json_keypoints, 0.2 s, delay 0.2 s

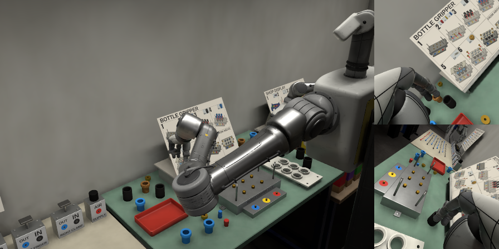R 511 -309 202, -1 0 -100, 23 97 0, 82, tips 11 2 134, 26 99 136, 6 102 135, -11 43 71. L 522 336 282, 0 0 -100, -96 28 0, 82, tips 11 -2 134, 26 -99 137, 6 -102 135, -11 -43 72. Base. Camera -430 1126 1016, 69 -59 -42, -66 -75 -1
{"right": {"points": [511.6, -309.3, 321.7, 499.4, -358.6, 201.6, 522.4, -259.5, 201.7], "thumb": [10.7, 2.4, 134.0], "index": [25.5, 99.1, 136.4], "middle": [6.4, 101.5, 135.3], "ring": [-11.0, 43.3, 71.1]}, "left": {"points": [522.0, 335.6, 402.1, 473.3, 349.7, 282.0, 571.2, 321.7, 282.2], "thumb": [10.7, -2.4, 134.0], "index": [25.5, -99.3, 137.0], "middle": [6.5, -101.6, 135.3], "ring": [-11.2, -43.4, 71.8]}, "base": [0.0, 0.0, 0.000]}

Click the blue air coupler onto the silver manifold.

{"right": {"points": [593.6, -357.4, 277.9, 577.3, -391.4, 157.9, 609.7, -323.1, 157.9], "thumb": [13.5, 17.4, 134.0], "index": [25.7, 89.4, 135.1], "middle": [6.4, 83.5, 135.3], "ring": [-10.9, 43.4, 72.0]}, "left": {"points": [475.5, 284.7, 324.0, 442.9, 303.6, 203.8, 508.1, 264.5, 204.1], "thumb": [13.5, -17.5, 134.0], "index": [25.6, -90.3, 135.8], "middle": [6.4, -83.5, 135.3], "ring": [-11.2, -43.4, 72.0]}}
